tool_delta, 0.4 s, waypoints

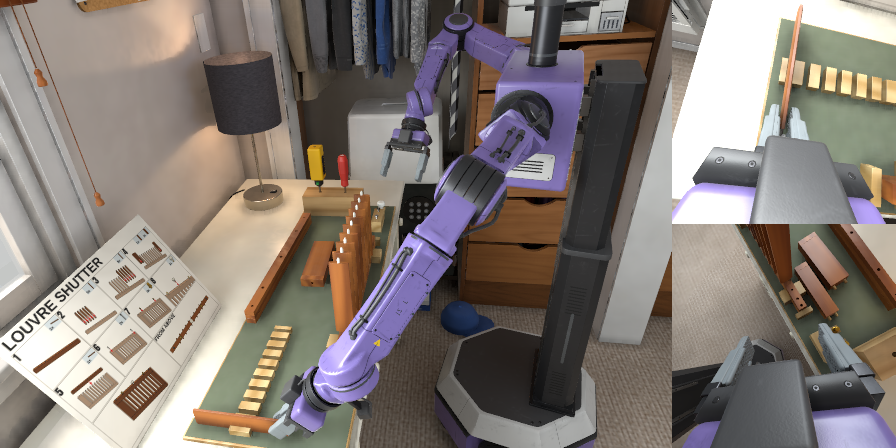R 135 544 1180, -33 77 -55, -85 1 52, 94. L -159 708 525, -63 76 13, 20 0 98, 16. Base. Camera 746, -4 50 86, 100 9 0

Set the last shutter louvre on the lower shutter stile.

R500500500 L495499505500500500500 B500500500
